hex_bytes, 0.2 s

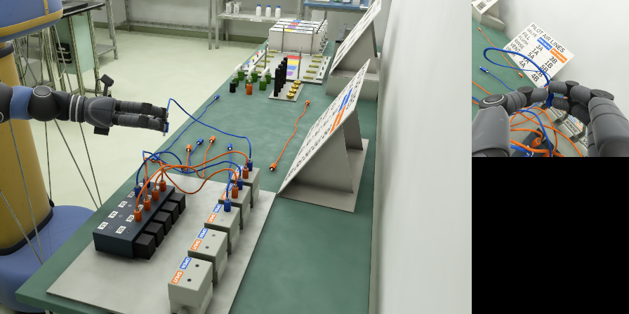R -152 412 887, 97 20 12, 21 -50 -84, 3, tips 0 -15 159, 15 6 161, -15 14 160. Camera 622, 1 49 87, 100 -2 0

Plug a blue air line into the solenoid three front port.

6B294062E7C58A3AAEFFF8008117F68008008008007F27F3
